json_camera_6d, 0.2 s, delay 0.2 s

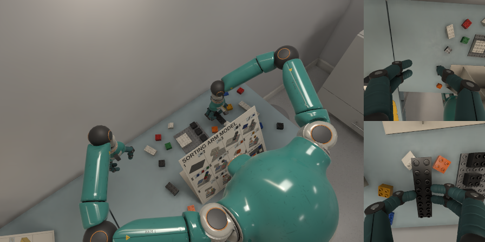R 188 -31 1245, 9 50 86, -82 52 -22, 25, tips 0 -23 129, 12 19 130, -12 19 130. L -242 168 939, 9 51 86, 80 -55 24, 49, tips 0 34 145, 12 -32 146, -12 -32 146. Base. Camera 1932, -9 -51 -86
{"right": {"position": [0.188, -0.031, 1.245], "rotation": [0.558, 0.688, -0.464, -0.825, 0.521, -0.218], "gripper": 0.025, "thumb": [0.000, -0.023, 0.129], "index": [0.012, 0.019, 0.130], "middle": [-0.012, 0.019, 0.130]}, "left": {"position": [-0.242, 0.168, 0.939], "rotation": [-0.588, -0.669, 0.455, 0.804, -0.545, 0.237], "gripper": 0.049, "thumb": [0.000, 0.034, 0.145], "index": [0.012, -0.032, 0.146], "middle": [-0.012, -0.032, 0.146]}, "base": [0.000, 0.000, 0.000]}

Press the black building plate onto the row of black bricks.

{"right": {"position": [0.139, 0.002, 1.230], "rotation": [0.550, 0.693, -0.466, -0.831, 0.511, -0.222], "gripper": 0.011, "thumb": [0.000, -0.019, 0.127], "index": [0.012, 0.017, 0.130], "middle": [-0.012, 0.017, 0.129]}, "left": {"position": [-0.242, 0.168, 0.939], "rotation": [-0.588, -0.668, 0.456, 0.804, -0.546, 0.236], "gripper": 0.050, "thumb": [0.000, 0.034, 0.145], "index": [0.012, -0.033, 0.146], "middle": [-0.012, -0.033, 0.146]}, "base": [0.000, 0.000, 0.000]}
